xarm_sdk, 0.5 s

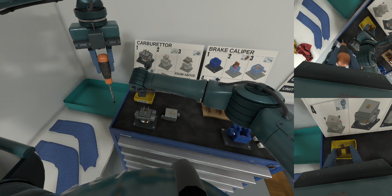R 562 151 69, 62 10 -78, 16 -99 0, 41. L 407 232 273, 2 2 -100, 51 -86 -1, 29. Base. Head 15 44. Camera 109 21 474, 69 18 -70, 25 -97 0
right.set_servo_cartesian([562.1, 150.9, 69.4, -179.9, -38.9, 9.0])
right.set_gripper_position(317)
left.set_servo_cartesian([407.2, 231.6, 273.4, -179.6, -1.4, 30.4])
left.set_gripper_position(226)
base.move(0.0, 0.0, 0.0)
head.move(14.5, 44.1)

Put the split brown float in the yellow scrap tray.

right.set_servo_cartesian([575.8, 155.3, 59.6, -179.8, -39.4, 11.5])
right.set_gripper_position(275)
left.set_servo_cartesian([406.6, 231.7, 273.6, -179.6, -1.4, 30.4])
left.set_gripper_position(0)
base.move(-0.1, -0.1, 0.0)
